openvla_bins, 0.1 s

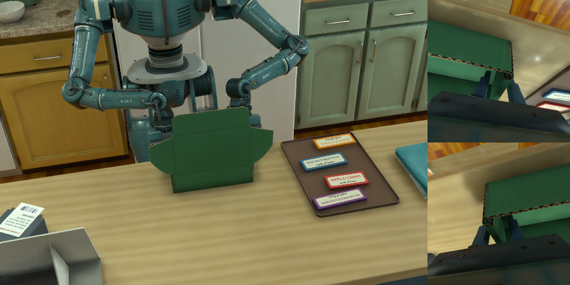R -131 76 1680, 11 97 20, 98 -14 13, 35. L 99 37 1705, 11 97 20, 98 -14 12, 35. Base. Camera 1938, -4 -81 -59

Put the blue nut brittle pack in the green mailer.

125 113 126 128 128 128 81 125 112 127 130 127 127 81 128 128 128
